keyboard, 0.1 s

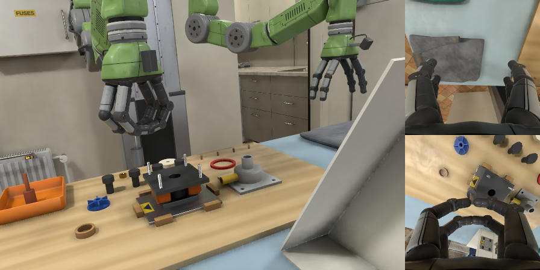R -113 118 492, 0 100 -1, 63 1 78, 2, tips 18 -9 130, 18 9 130, -18 5 129, -18 -5 129. L 365 127 836, 0 100 0, -91 0 -41, 126, tips 18 74 147, 18 -74 147, -18 -74 147, -18 74 147. Base. Camera 280, -2 25 97, 100 9 0

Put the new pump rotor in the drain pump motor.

R> d14 f2 w8 x2
